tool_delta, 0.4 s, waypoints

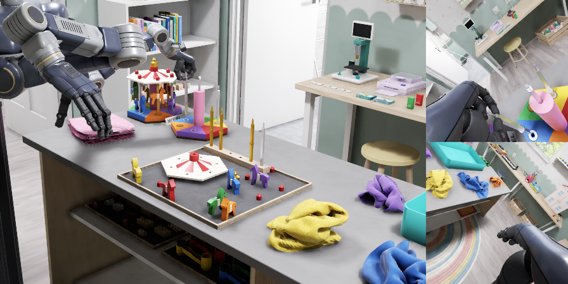R -264 431 1227, 1 100 0, 93 -1 -37, 96, tips 15 -12 123, 21 106 124, 4 106 125, -13 107 122, -28 104 102. L -92 626 2341, 5 100 8, -70 9 -71, 0, tips 18 -35 106, 19 -54 108, 7 -45 64, -10 -42 57, -22 -41 52. Base. Camera 816, 1 35 94, 100 -2 0

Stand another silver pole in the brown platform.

R500500500 L500501515500500500501t500497499i501504498m500500500r500500500l500500500 B500500500
